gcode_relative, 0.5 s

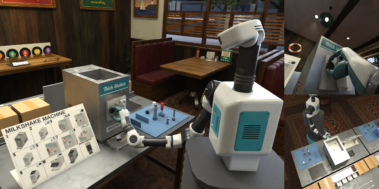R 546 -391 216, 77 -64 0, -16 -19 97, 13, tips 16 26 125, 24 63 126, 6 45 69, -10 42 62, -22 41 56. Base. Camera 346 708 759, 2 -93 -36, -100 -4 3

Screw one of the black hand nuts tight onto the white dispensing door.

G91 G1 X0.0 Y0.0 Z0.0 A0.0 B0.0 C0.0 S13.0
M100 (thumb) 1.8 -21.5 5.4
M100 (index) -5.5 21.5 6.8
